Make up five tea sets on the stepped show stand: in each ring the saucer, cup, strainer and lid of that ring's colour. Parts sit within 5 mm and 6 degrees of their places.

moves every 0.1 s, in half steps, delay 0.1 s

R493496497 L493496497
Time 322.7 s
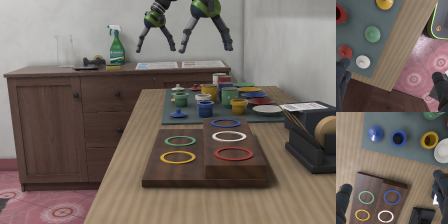C513 R529517554500600500596500530126t500425646i512574647m488574647e468431535 L488526672500600500404500470126t500575645i512426647m488426647e432432647

R495504489503496498500 L476510497498498501500
R497516475509488492500 L453534498498496504500
R498526458514480488500 L430554497499494506500
R495528443516472484500 L423560497499494506500
R493522432518468483500 L418562493497494507500
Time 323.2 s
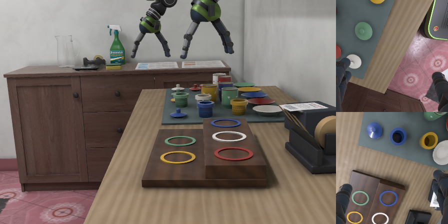C513 R530521550504600506593494537126t500425646i512574647m488574647e464437532 L480533672497600499405497468126t500575645i512426647m488426647e429436647

R488514429516466482500 L417560492497494507500
R486502427514464481500 L417558489497494507500
R484492426511462480500 L417558489497494507500
R481482423508462483500 L416556487496494505500
R479474423504462485500 L415554485496494505500
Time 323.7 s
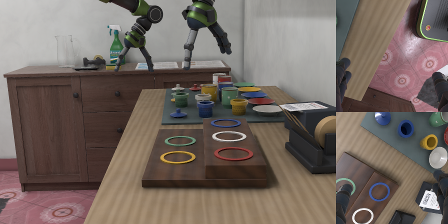C513 R528522534514597520577476559126t500425646i512574647m488574647e450453522 L463547670492600496407491464126t500575645i512426647m488426647e418448646

R479464420503460486500 L414552481497494507500
R478456415500460486500 L414550481497494507500
R479448413497460488500 L412548478497494507500
R480440410493460490500 L414546477497494507500
R481434409490460492500 L411546473497494507500
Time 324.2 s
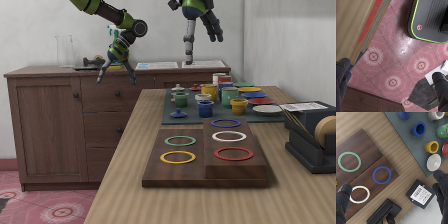C513 R524513516517595526552469579126t500425646i512574647m488574647e438461514 L444559666488599493410486460126t500575645i512426647m488426647e405457642

R483428405487460495500 L411544473496494505500
R485424404485462496500 L412540471495494506500
R487422403483464500500 L413538468495494506500
R487420403482468502500 L411536466497494507500
R489420403481470504500 L411534462497494507500
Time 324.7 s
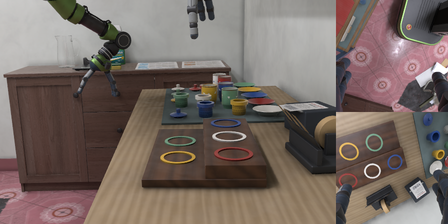C513 R521497494513597521525476594126t500425646i512574647m488574647e435462509 L425569659483598489412480456126t500575645i512426647m488426647e393464638

R493418405482472505500 L411532462497492507500
R494416407480474506500 L411528459495492506500
R493414408481478508500 L410526457495494506500
R493412408480480509500 L412524456495494506500
R493418415482482510500 L412522453497494507500
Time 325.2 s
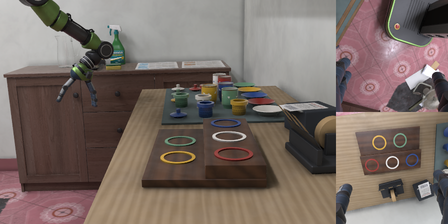C513 R520479473506599509506491599126t500425646i512574647m488574647e440459503 L405576650479597485416474452126t500575645i512426647m488426647e379469631

R494426427484484509500 L414520452497494507500
R495448450489490505500 L431514460496496505500
R495470475 L461508478
L485502493
R498496501498500501500
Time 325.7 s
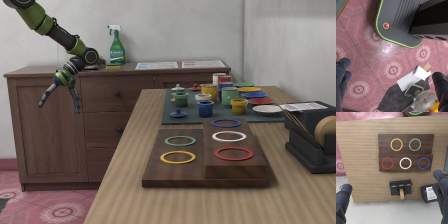C513 R519466460501600501498499600126t500425646i512574647m488574647e446454498 L391579642476595482419470450126t500575645i512426647m488426647e369471624

hold
hold
hold
hold
R496498501
R493496500 L496500501
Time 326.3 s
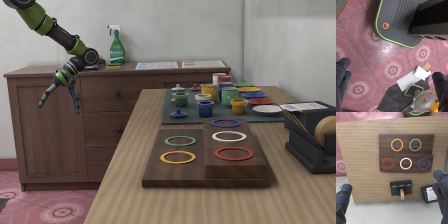C513 R519466460500600500498500600126t500425646i512574647m488574647e447454498 L391579642476595482419470450126t500575645i512426647m488426647e369471623

hold
hold
hold
hold
R498504501 L497504499
R498512501e500512500 L498512501e500512500
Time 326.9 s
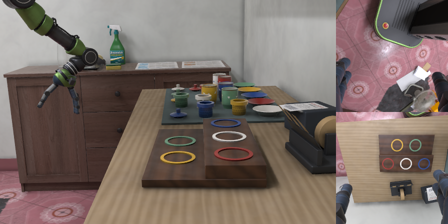C513 R518466460500600500498500600126t500425646i512574647m488574647e446454498 L390579642476595482419470450126t500575645i512426647m488426647e369471623

R497522502e503524501 L498522501e499524498
R497530502e503536501 L498532501e496536498
R498538501e502542499 L497540499e499544498
R497548499e500548500 L498550501e501548502
R497558499e498552501 L498558501e506550505
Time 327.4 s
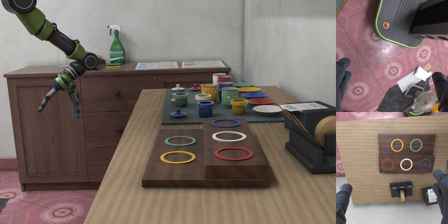C513 R518471460500600500498500600126t500425646i512574647m488574647e446460498 L390584642476595482419470450126t500575645i512426647m488426647e369477623

R496562501e496554501 L498564501e511550509
R497556502e498552501 L497558499e508550504
R497550502e500550500 L498552501e503550501
R498548501e502550499 L498548501e500550500
R497548499e500550500 L498550501e501550502
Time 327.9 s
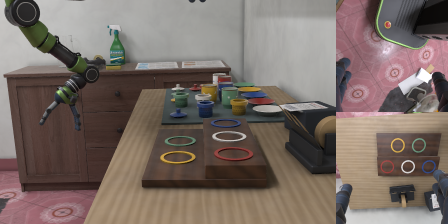C513 R518485460500600500498500600126t500425646i512574647m488574647e446472498 L390598642476595482419470450126t500575645i512426647m488426647e370488624

R497550499e500550500 L499552498e503550501
R497548499e500550500 L500550500e500550500
R497550502e500550500 L498550501e500550500
R497548502e500550500 L498548501e500550500
R497550502e500550500 L497552499e501550502
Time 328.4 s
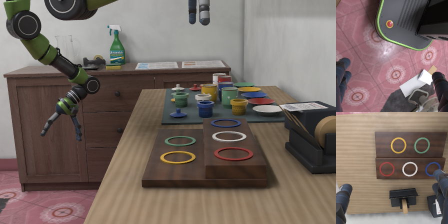C513 R518496460500600500498500600126t500425646i512574647m488574647e446483498 L390609642476595482419470450126t500575645i512426647m488426647e370499624

R497548499e502550499 L498550501e500550500
R497550499e502550499 L498552501e501552502
R497550499e500552500 L500552500e501552502
R498548501e502550499 L499550498e500552500
R498548501e500550500 L500550500e500550500
